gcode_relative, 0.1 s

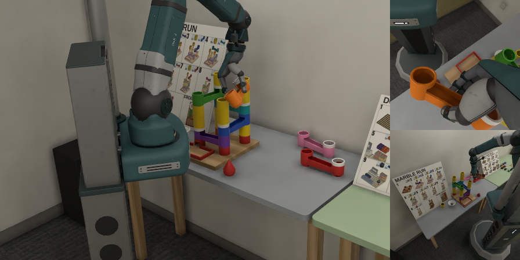R 360 242 274, 31 -53 -79, -71 41 -56, 25, tips 15 27 124, 21 67 125, 4 68 125. Base. Camera -5 -1346 855, 12 91 -40, 99 -16 -6

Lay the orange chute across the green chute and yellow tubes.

G91 G1 X-7.5 Y12.1 Z3.1 A-0.3 B2.8 C7.0 S10.2
